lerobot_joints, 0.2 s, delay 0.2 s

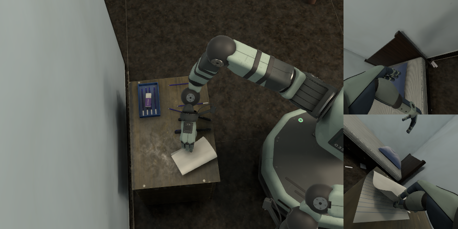R joints 142 56 -50 104 -61 -17 -82, 366 -435 413, 24 22 -95, 82 48 32, 0, tips 10 36 105, 14 45 106, 5 37 58, -8 35 51. L joints 137 -6 59 80 60 -15 -2, 544 -48 634, 0 0 -100, -100 0 0, 81, tips 13 10 103, 18 -89 104, 3 -89 105, -11 -90 102. Torso joints 262. Camera 702 -156 1677, -29 -31 -91, -65 76 -5
{"right_j1.pos": 142.4, "right_j2.pos": 56.1, "right_j3.pos": -50.4, "right_j4.pos": 104.1, "right_j5.pos": -60.5, "right_j6.pos": -16.9, "right_j7.pos": -82.4, "right_grip.pos": 0, "right_thumb_x.pos": 10.5, "right_thumb_y.pos": 36.1, "right_thumb_z.pos": 105.2, "right_index_x.pos": 13.6, "right_index_y.pos": 44.9, "right_index_z.pos": 105.8, "right_middle_x.pos": 5.3, "right_middle_y.pos": 36.8, "right_middle_z.pos": 57.6, "right_ring_x.pos": -8.0, "right_ring_y.pos": 34.7, "right_ring_z.pos": 51.3, "left_j1.pos": 137.3, "left_j2.pos": -6.3, "left_j3.pos": 59.3, "left_j4.pos": 80.4, "left_j5.pos": 60.0, "left_j6.pos": -15.2, "left_j7.pos": -2.0, "left_grip.pos": 100, "left_thumb_x.pos": 12.6, "left_thumb_y.pos": 10.3, "left_thumb_z.pos": 103.3, "left_index_x.pos": 17.8, "left_index_y.pos": -89.0, "left_index_z.pos": 104.3, "left_middle_x.pos": 3.4, "left_middle_y.pos": -89.5, "left_middle_z.pos": 105.3, "left_ring_x.pos": -10.6, "left_ring_y.pos": -90.1, "left_ring_z.pos": 102.1, "t1.pos": 261.6}

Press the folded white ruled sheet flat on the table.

{"right_j1.pos": 135.3, "right_j2.pos": 42.2, "right_j3.pos": -48.5, "right_j4.pos": 102.2, "right_j5.pos": -54.3, "right_j6.pos": -23.8, "right_j7.pos": -88.0, "right_grip.pos": 24, "right_thumb_x.pos": 12.4, "right_thumb_y.pos": 15.3, "right_thumb_z.pos": 104.9, "right_index_x.pos": 12.7, "right_index_y.pos": 63.3, "right_index_z.pos": 105.5, "right_middle_x.pos": 5.3, "right_middle_y.pos": 36.8, "right_middle_z.pos": 61.8, "right_ring_x.pos": -8.0, "right_ring_y.pos": 33.7, "right_ring_z.pos": 55.3, "left_j1.pos": 137.3, "left_j2.pos": -6.3, "left_j3.pos": 59.3, "left_j4.pos": 80.3, "left_j5.pos": 60.0, "left_j6.pos": -15.2, "left_j7.pos": -2.0, "left_grip.pos": 100, "left_thumb_x.pos": 12.6, "left_thumb_y.pos": 10.3, "left_thumb_z.pos": 103.3, "left_index_x.pos": 17.8, "left_index_y.pos": -89.0, "left_index_z.pos": 104.3, "left_middle_x.pos": 3.4, "left_middle_y.pos": -89.5, "left_middle_z.pos": 105.3, "left_ring_x.pos": -10.6, "left_ring_y.pos": -90.1, "left_ring_z.pos": 102.1, "t1.pos": 261.6}
